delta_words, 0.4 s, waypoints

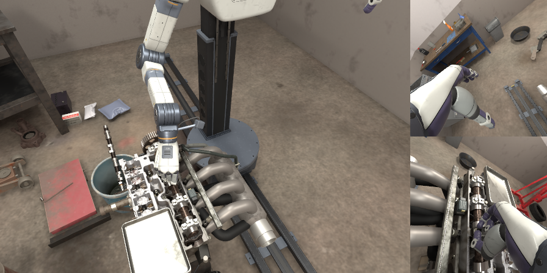R -107 737 490, 1 100 0, -1 0 -100, 0, tips 18 35 106, 19 55 108, 6 43 69, -10 40 61, -21 39 55. L 364 216 507, 0 100 0, -44 0 90, 96, tips 15 12 123, 21 -106 124, 4 -106 125, -13 -107 122, -28 -104 102. Base. Camera 1474, -1 74 68, 100 1 0

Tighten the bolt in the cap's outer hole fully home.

R down 1 away 2 cw 21 tipleft 1 open 1t501507496i501492496m500500497r500500497l501501498 L down 1 B500500500
